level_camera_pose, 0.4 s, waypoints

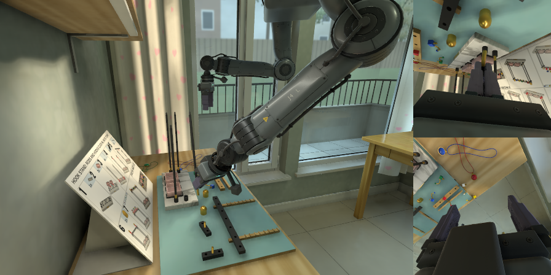R 5 165 1078, 0 100 0, 24 0 97, 94. L -35 358 627, -49 74 46, -76 -10 -64, 7. Base. Camera 472, -1 30 96, 100 2 0
R501541520500600500524500597094 L491589407451574546424490436007 B500500500

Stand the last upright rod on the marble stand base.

L481591413443557559428500431000
